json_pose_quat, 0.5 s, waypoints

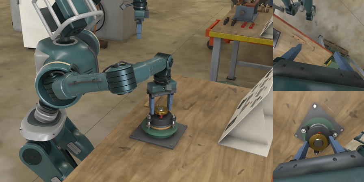R 431 -125 114, 0 0 -100, -88 -48 0, 69. L 325 328 295, 0 0 -100, 0 100 0, 110. Base. Camera 371 -1418 822, -3 90 -44, 100 4 2
{"right": {"position": [0.431, -0.125, 0.114], "rotation": [0.002, -0.859, 0.511, 0.001], "gripper": 0.069}, "left": {"position": [0.325, 0.328, 0.295], "rotation": [0.000, -0.001, 1.000, 0.000], "gripper": 0.110}, "base": [0.000, 0.000, 0.000]}

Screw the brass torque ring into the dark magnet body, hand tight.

{"right": {"position": [0.432, -0.124, 0.115], "rotation": [0.001, -0.999, -0.046, 0.002]}, "left": {"position": [0.326, 0.328, 0.295]}}
